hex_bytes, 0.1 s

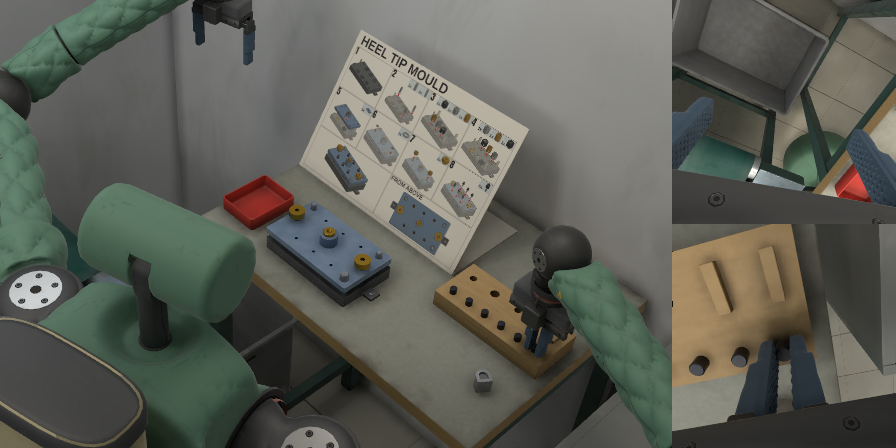R 402 1231 1111, 0 100 0, 68 0 -73, 12. L -162 1093 1755, 0 100 0, 84 0 -54, 110. Camera 1283, 4 66 75, 100 -6 0

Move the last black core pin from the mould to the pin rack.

8027FD807800800800FFF800800800800800800000
